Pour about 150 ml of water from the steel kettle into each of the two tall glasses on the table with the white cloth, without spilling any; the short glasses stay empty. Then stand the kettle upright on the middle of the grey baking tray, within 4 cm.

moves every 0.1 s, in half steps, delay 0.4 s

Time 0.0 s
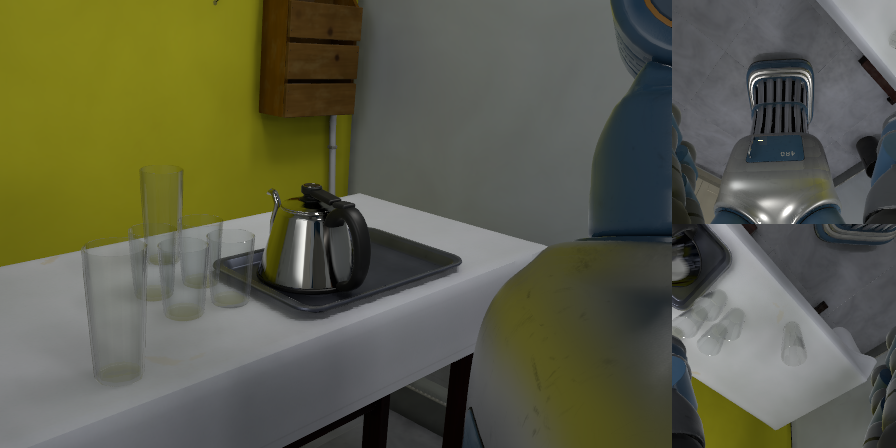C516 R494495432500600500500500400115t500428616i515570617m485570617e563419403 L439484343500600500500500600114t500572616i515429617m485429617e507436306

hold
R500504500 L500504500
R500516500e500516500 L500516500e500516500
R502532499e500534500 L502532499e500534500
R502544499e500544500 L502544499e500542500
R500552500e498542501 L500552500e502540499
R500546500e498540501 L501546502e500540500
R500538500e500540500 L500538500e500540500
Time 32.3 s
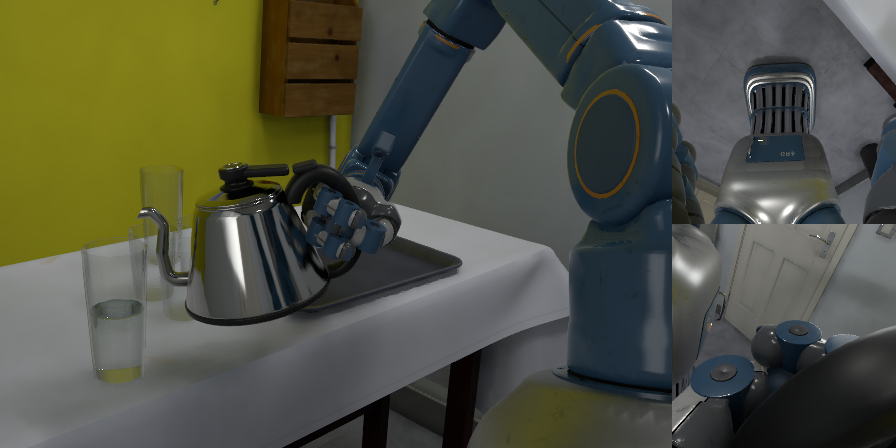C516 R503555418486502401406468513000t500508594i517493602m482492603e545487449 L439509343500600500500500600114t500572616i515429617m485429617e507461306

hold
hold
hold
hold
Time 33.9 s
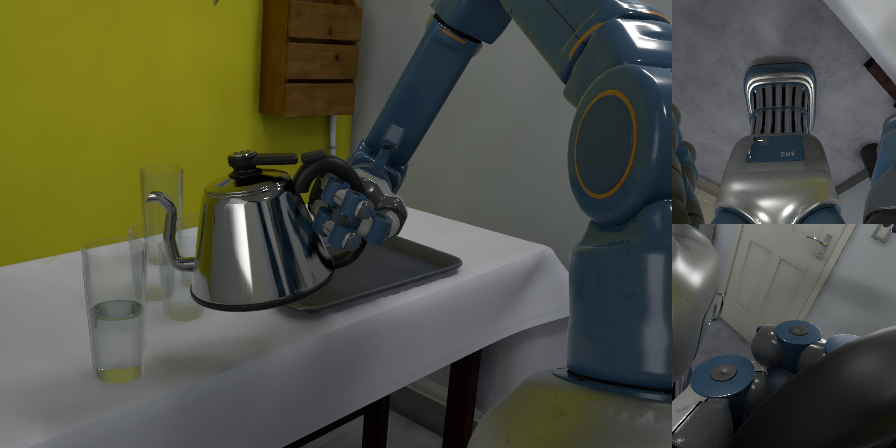C516 R505552420483502401408465515000t500508594i517493602m482492603e547486448 L439509343500600500500500600114t500572616i515429617m485429617e507461306

R472490561503522508500
R466492570503526505500
R462492575503530505500
R459492577502530506500
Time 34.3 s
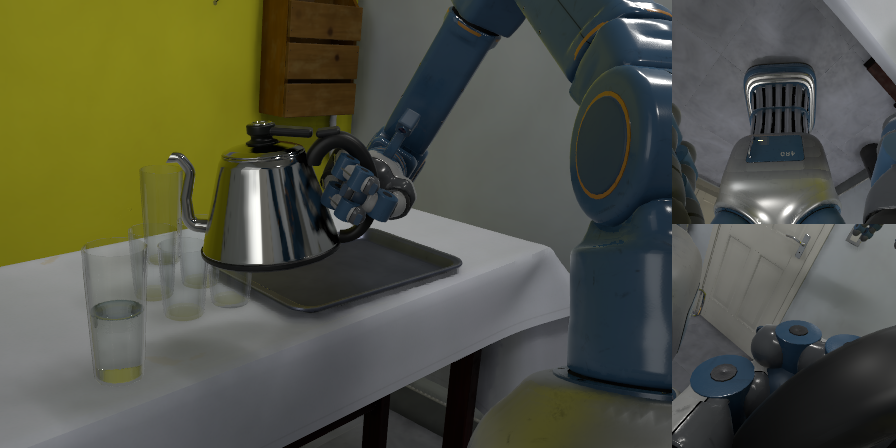C516 R506548429472500404412460525000t500508594i517493602m482492603e551485448 L439509343500600500500500600114t500572616i515429617m485429617e507461306

R459492577503530505500
R459492577503530505500
R459490575505530504500
R459490570504528502500
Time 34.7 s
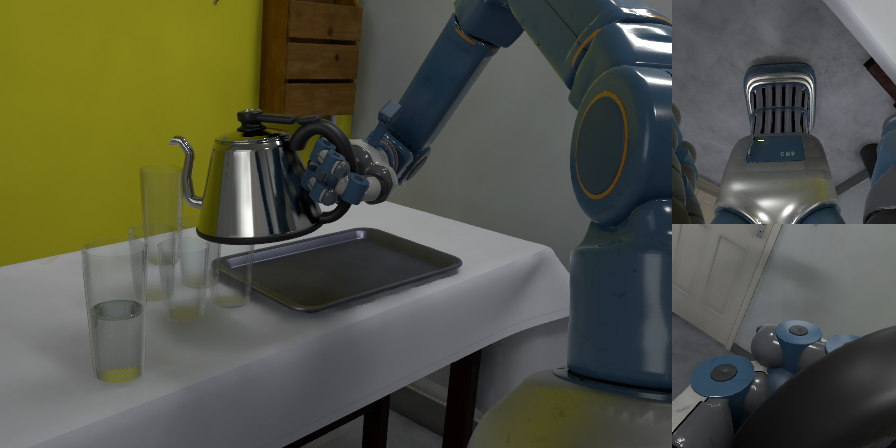C516 R498547445454499411418461543000t500508594i517493602m482492603e552489451 L439509343500600500500500600114t500572616i515429617m485429617e507461306

R458488559502522499500
R459486546499516496500
R464486535501512494500
R469488526502508496500
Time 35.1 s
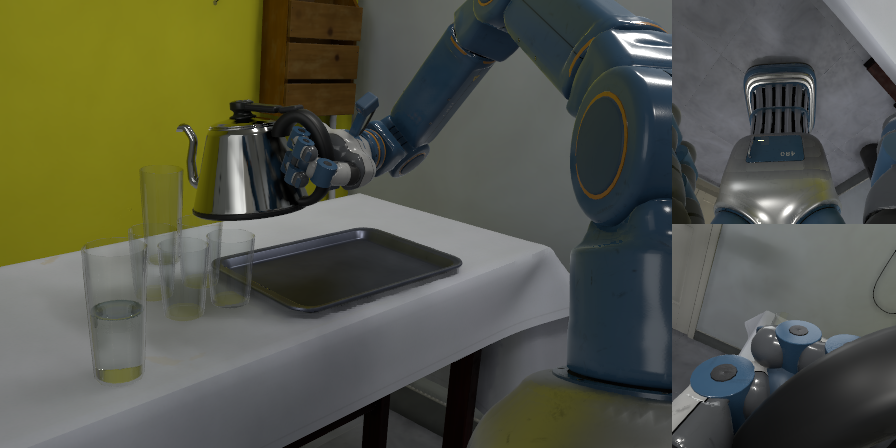C516 R489547462436499423429463560000t500508594i517494602m482492603e552495453 L439509343500600500500500600114t500572616i515429617m485429617e507461306

R478490518503506498500
R487492509504504499500
R495490503
hold
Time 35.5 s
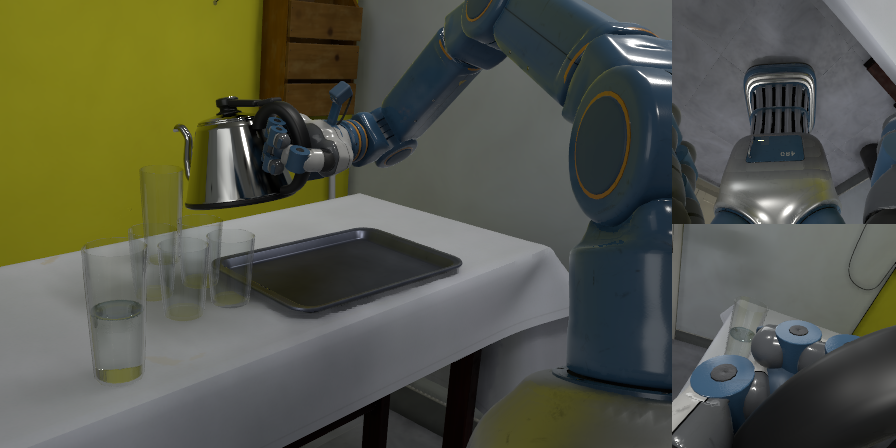C516 R480545472428501430433471568000t500508594i517494602m482492603e549499454 L439509343500600500500500600114t500572616i515429617m485429617e507461306

hold
hold
hold
hold
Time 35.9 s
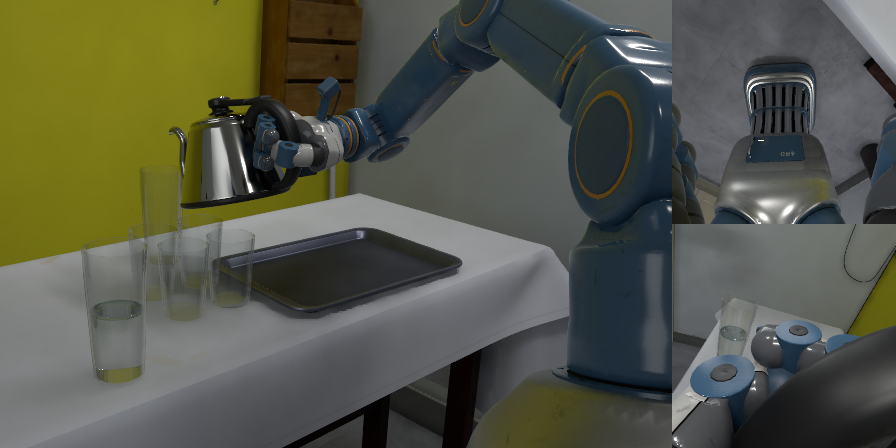C516 R478545474427501432434474570000t500508594i517494602m482492603e547501454 L439509343500600500500500600114t500572616i515429617m485429617e507461306

hold
hold
hold
hold
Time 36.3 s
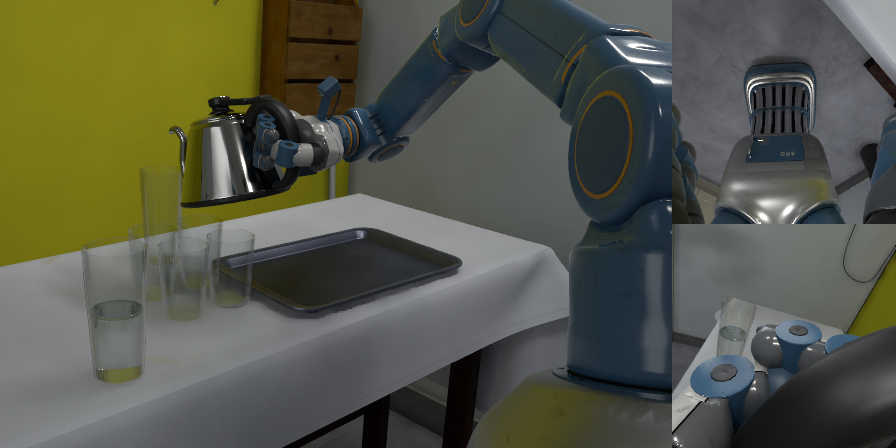C516 R478545474427501432434474570000t500508594i517494602m482492603e547500454 L439509343500600500500500600114t500572616i515429617m485429617e507461306

hold
hold
hold
R502494499
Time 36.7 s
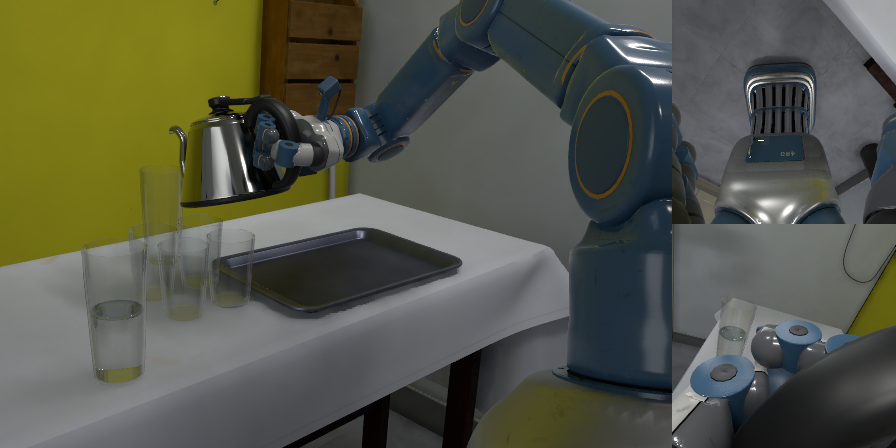C516 R478545474427501432434474570000t500508594i517494602m482492603e547500454 L439509343500600500500500600114t500572616i515429617m485429617e507461306

R502496499509500503500
hold
R503494500510500500500
R501492502509500499500
